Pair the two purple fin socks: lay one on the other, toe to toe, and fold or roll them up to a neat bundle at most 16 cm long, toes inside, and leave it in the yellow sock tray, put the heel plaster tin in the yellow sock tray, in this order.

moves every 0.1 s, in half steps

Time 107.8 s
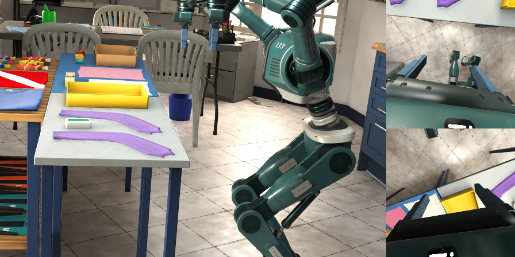C516 R498585815501600500503500400110e539542877 L523573740500600499497501600110e582535696

hold
B502501501
B506505504
B512510509
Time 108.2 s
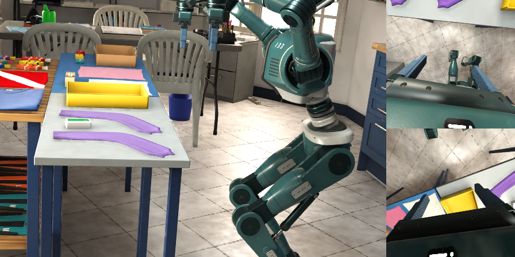C516 R497585813501600499503499400110e538542876 L522573738500600499497501600110e581535695

B518515514
B523519518
B528523521
B533528525
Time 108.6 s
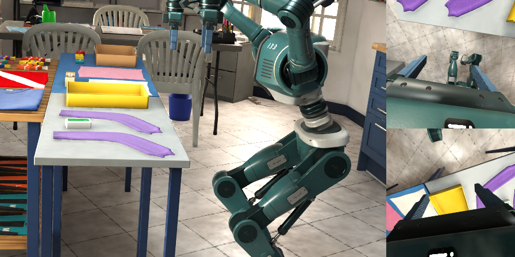C516 R487585798501600500509499400110e526542864 L516573724500600499491501600110e578535686

B538532528
B541535531
B543536532
B544538534
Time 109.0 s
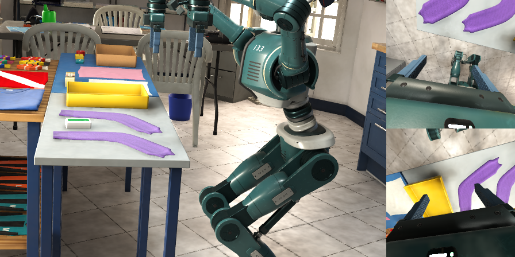C516 R473585774501600500517500401110e505542841 L508573703500600499483501599110e573535668

B546539535
B546540536
B547540536
B546539535
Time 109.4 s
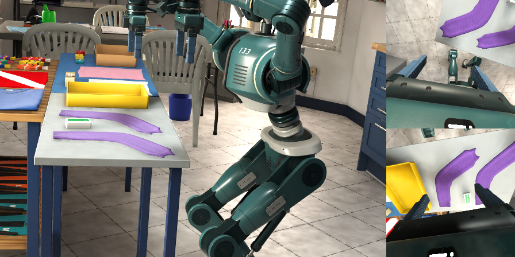C516 R457585737501600500528500404110e483542811 L500573671500600499472501596110e569535647

B544538533
B541535531
B538532529
B534529526
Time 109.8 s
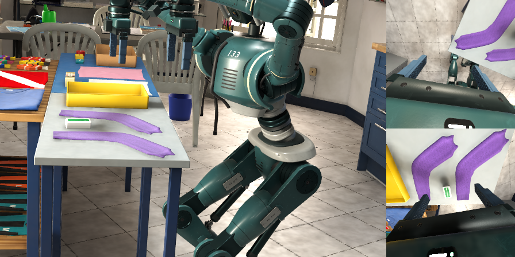C516 R448585711501600500536500407110e466542783 L497573648500600499464501593110e567535627

B530526523
B525521519
B520516515
B514511510
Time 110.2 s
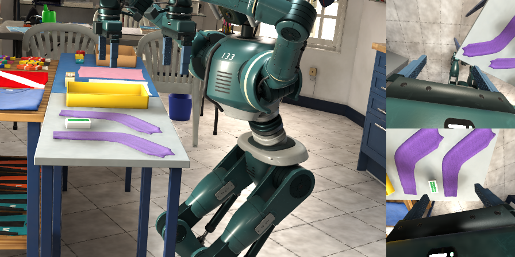C516 R443585690501600500541500409110e457542765 L495573631500600499458501591110e567535615

B508507506
hold
hold
hold
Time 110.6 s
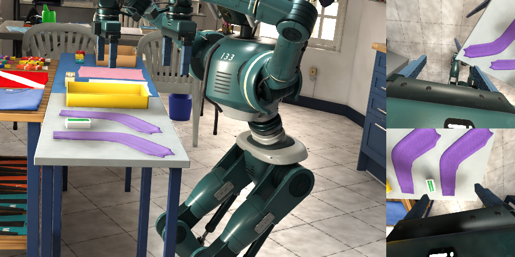C516 R443585688501600500542500409110e456542761 L495573629500600499458501591110e567535612

hold
hold
hold
L504500495500498500500
L511500487500496500500
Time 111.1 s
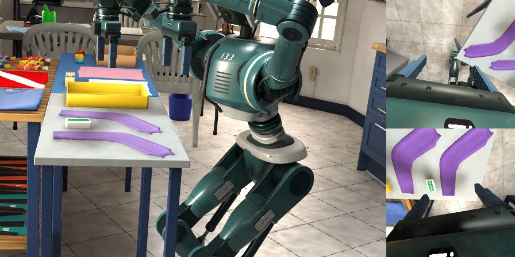C516 R443585688501600500542500409110e456542762 L496573628500600499457501590110e567535612

L520500476497492501500
L530502465497488501500e535506497
L540504457497484501500e546510497
L547506452497482501500e554516495
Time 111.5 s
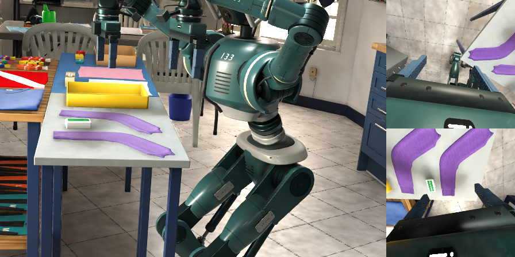C516 R443585688501600500542500409110e456542762 L503574621500600497449502586110e574537611

L554512448497480501500e558524490
L561518447499480502500e563532488
L565526451501478503500e565542489
L565534456504480502500e563550488
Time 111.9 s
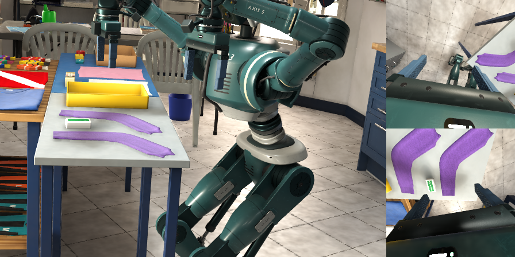C516 R443585688501600500542500409110e456542762 L516578610498600497436501577110e587543609

L563544461504482500500e557558487
L557552470507484499500e552568485
L547558480509488500500e541574484
L537562491509492500500e530578483
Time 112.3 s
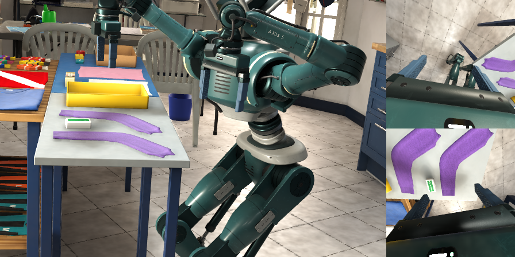C516 R443585688501600500542500409110e456542762 L527589604497600503428496570110e598558606

L525566503510498498500e518578482
L511568514510504498500e503580479
L499564521509508500500e490578480
L488558530507512499500e479574479
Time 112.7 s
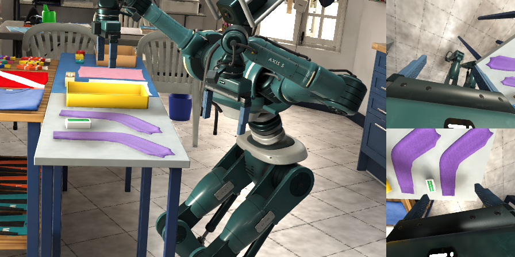C516 R443585688501600500542500409110e456542762 L529603607498599510431491571110e600575601

L479550534503516499500e467570480
Re500498500 L475544539501518498500e457562479
L469536541498520499500e452554479
L467528542496520500500e446540483
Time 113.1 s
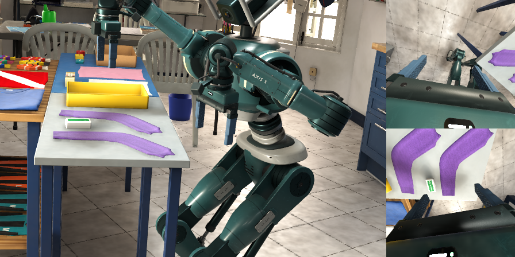C516 R443585688501600500542500409110e456542762 L524611614500599511439491579110e591588597

L468522540493520501500e447532486
L471514537493520501500e448524488
L475510534493518501500e453514491
L477508529492516503500e461506494
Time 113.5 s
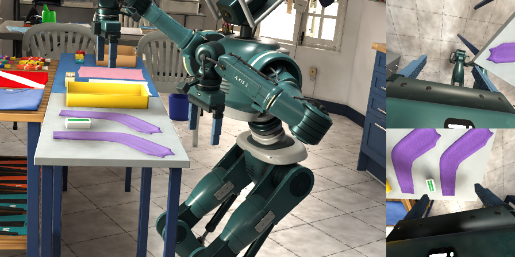C516 R443585688501600500542500409110e456542761 L518615622501600505451496587110e580593595

L482504523492514503500e469502496
L487502518493512501500e470500497
L492502512496508500500
L495502506
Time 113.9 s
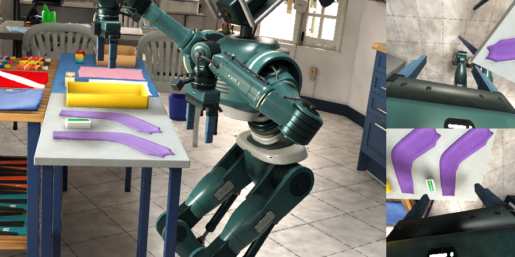C516 R443585688501600500542500409110e456542762 L515616626500600500459500591110e574594594

hold
hold
R498502504500502500460 L498500504500500500460
R489514519500516500460 L489500528500498500460e470500499
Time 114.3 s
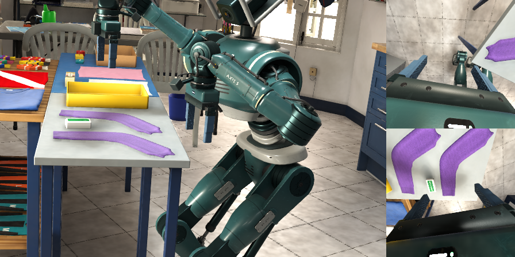C516 R443586689501600500541500409106e456542762 L514616627500600500459500591103e573594594

R476528537500534500460 L477502558500496500460e439502497
R462542557500552500460 L465504587500494500460e411490500
R454552569500562500460 L458508606500492500460e396472504
R450556576500568500460 L454506615500490500460e385450514
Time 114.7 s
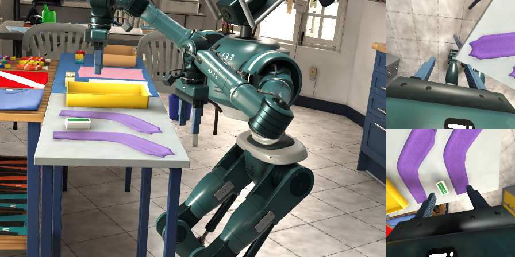C516 R436593699501600500509500400074e453544772 L507617643500600500455500589071e556592594

R449558578500568500462e492508540 L453508617503490499464e383436526
R449558578500570500500e493520565 L452508619503490499500e383432540
R451556579499570502500e492528567 L453508617503490499500e378450555
R451558579499570502500e495524562 L452506619502492501500
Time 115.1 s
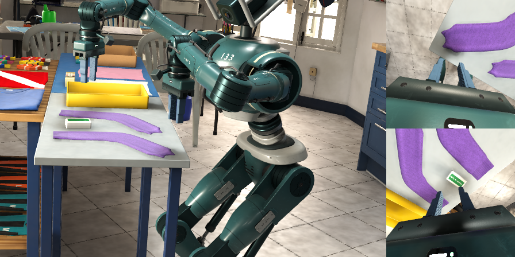C516 R424607717500600500454500411036e452548786 L496619670501600499448501585035e531579603

R450558576500570500500 L451508621502492501500
R450556576500568500500 L452510619502490501500
R450558576500568500500 L450514618502490501500
R451558574500566500500 L452524614502492501500
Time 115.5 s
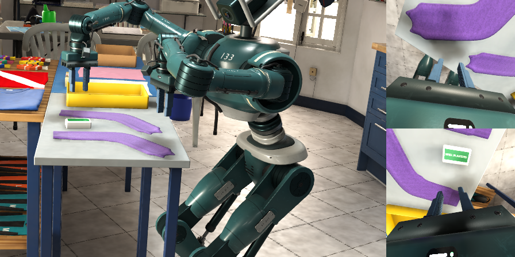C516 R414619734501600500417500445036e452554797 L486621695500600499442501582035e508576622

R453556571500564500500e497542543 L454534611502492501500
R457552566499560502500e497544539 L458540602504492500500
R464548556499552502500e498542532 L464542589504492500500
R474534541502538501500e499530521 L473534567
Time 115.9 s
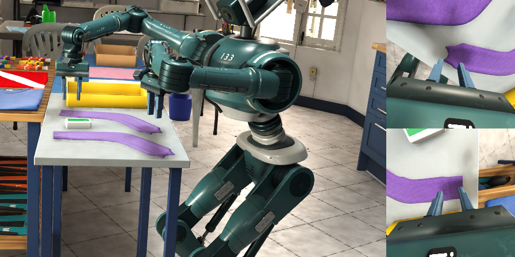C516 R406630747500600500402500483036e451562805 L478630715501600499438501578035e496579641

R483520525502522501500 L482522542502498501500
R492510512500510500500 L490510520
hold
hold
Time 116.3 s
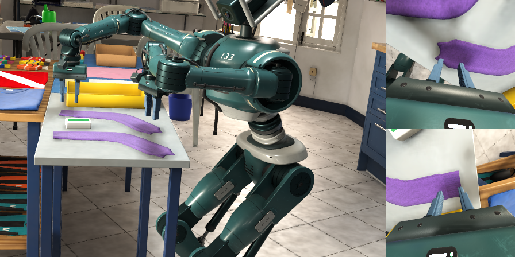C516 R404632749500600500401500490036e451565807 L476632718501600500437501578035e494580646

hold
hold
R496516498 L496518498
R494534499500502500500 L493536497
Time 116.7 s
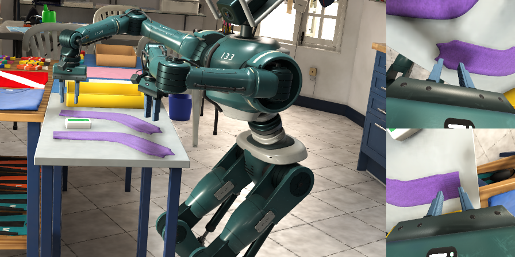C516 R404634749500600500401500490036e451565807 L476634718500600500438500578035e494581646

R494544499 L493544497
R496540500 L495538497
R498530499 L498530499
R500520500 L500520500
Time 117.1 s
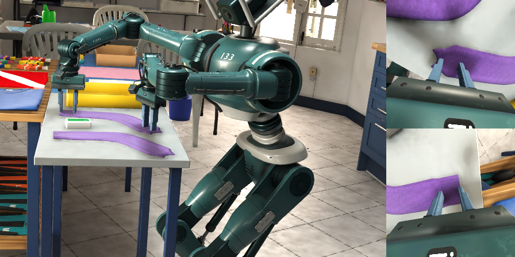C516 R403641749500600500400500490036e450568805 L475641718500600500437500578035e494586646

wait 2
R500500500
hold
L500502500
R500504500 L500506500
R500508500 L500508500
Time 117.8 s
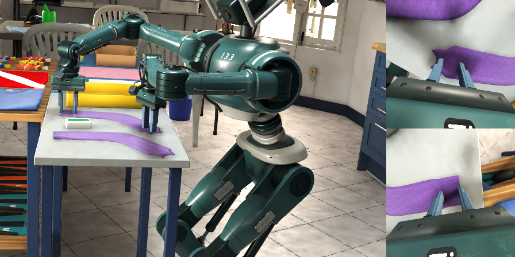C516 R403642749500600500400500490036e449569805 L475642718500600500438500578035e494586646

hold
L500508500
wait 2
R504506500500500500490 L496506503500500500490
R509506500500500500490 L495506506500500500490
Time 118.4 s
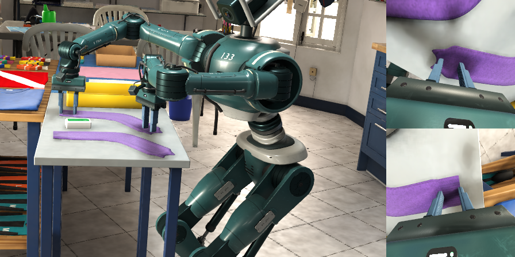C516 R404642749500600500400500490032e449569806 L475642718500600500438500578031e494586646

R513506502500500500490 L493506510500500500490
R512506503501500498490 L491506509500500500490
R512506503501500498490 L491504509500502500490
R512506503500500500491 L491506509500502500490
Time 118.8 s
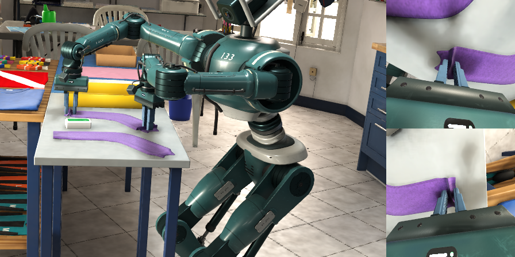C516 R406642749500600500400500490012e450569807 L473642720500600500438500579013e493586648

R510506503500500500492 L494506508500500500492
R506506501 L496506505500498500493
R504506500501500498495
L499506502
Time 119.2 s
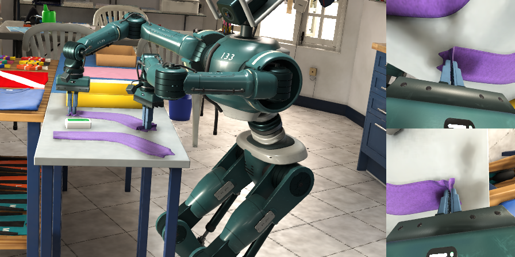C516 R407642749499600500400499490004e451569808 L473642721500600500438500578004e493586649

R502506501
hold
hold
R502482501 L498482499
R502454501 L498454499
